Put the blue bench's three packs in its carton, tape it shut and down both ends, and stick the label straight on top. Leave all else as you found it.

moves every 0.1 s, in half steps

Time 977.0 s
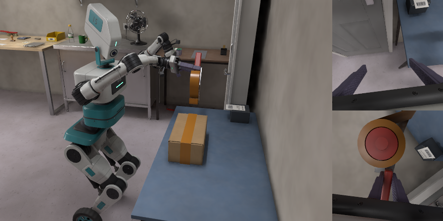C525 R552610636595512470514570571022e460588589 L529641719546588492483500402128e463626773

R498482501e502490499 L500484500e498482501
R498466501e502472499 L500468500e498466501
R497452499e500458500 L497454499e502458499
R500448500e497454499 L497450499e505456497
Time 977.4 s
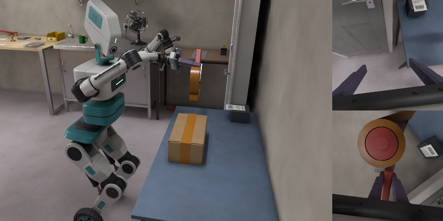C525 R552604637595512470514569571022e460582588 L529634719546588492483500402128e463620773

R500452500e498456501 L500452500e504456498
R500456500e498458501 L500458500e502458499
R498460501e500460500 L500464500e498462501
R498460501e500460500 L500462500e498460501
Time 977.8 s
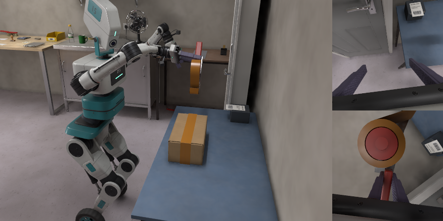C525 R552594637595512470514569571022e460573588 L529625719546588492483500402128e464611773

R498460501e500460500 L500462500e498460501
R500468500e503462501 L498470501e493464503
Re503478501 L498486501e493478503
hold
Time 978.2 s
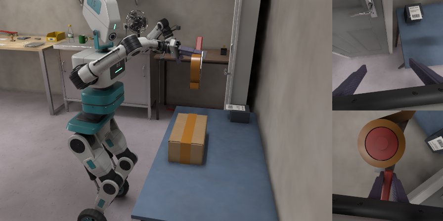C525 R552588637595512470514569571022e461566588 L529619719546588492483500402128e463603774

hold
hold
hold
hold
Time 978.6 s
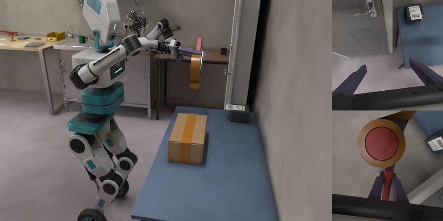C525 R552588637595512470514569571022e461566588 L529619719546588492483500402128e463604774

B500500495
B500500486
B500500475
R498498496 L501500497 B500500465
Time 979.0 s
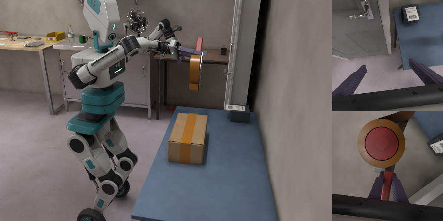C525 R551588631593512466517569570022e458566586 L532619714546588490479500402128e468604771

B500500456
B500500447
R499496498 B500500439
L499498498 B500500433
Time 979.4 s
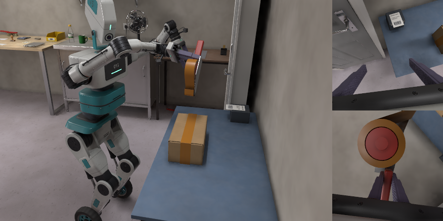C525 R546588606587512452527569566022e447566577 L540619692543588483464500407128e486604758

R499498498 B500500428
B500500425
B500500423
B500500422
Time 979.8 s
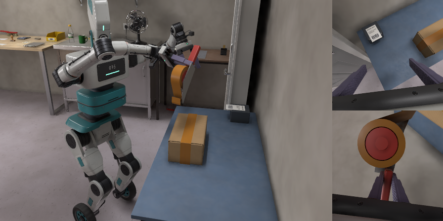C525 R533588574574512433542569559022e429566568 L546619658538589474443500418128e509604735

R498498501498502501500 L499500498 B500500422
B500500425
B500500429
B500500434
